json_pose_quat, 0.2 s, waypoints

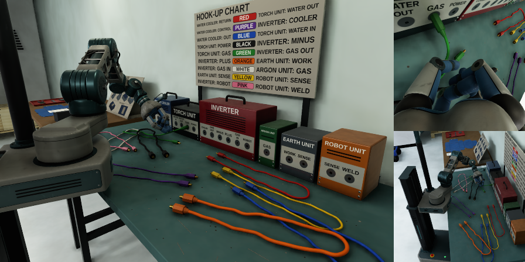R 451 379 64, 42 -55 -72, -79 -61 0, 5, tips 0 -12 158, -14 0 124, 0 12 158, 24 0 95. Base. Camera 138 -742 391, 37 88 -28, 92 -39 -2
{"arm": {"position": [0.451, 0.379, 0.064], "rotation": [0.166, 0.832, -0.409, 0.335], "gripper": 0.005, "thumb": [0.000, -0.012, 0.158], "index": [-0.014, 0.000, 0.124], "middle": [0.000, 0.012, 0.158], "ring": [0.024, 0.000, 0.095]}, "base": [0.000, 0.000, 0.000]}

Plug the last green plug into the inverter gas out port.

{"arm": {"position": [0.464, 0.363, 0.055], "gripper": 0.004, "index": [-0.015, 0.000, 0.122], "middle": [0.000, 0.011, 0.157], "ring": [0.023, 0.000, 0.098]}}
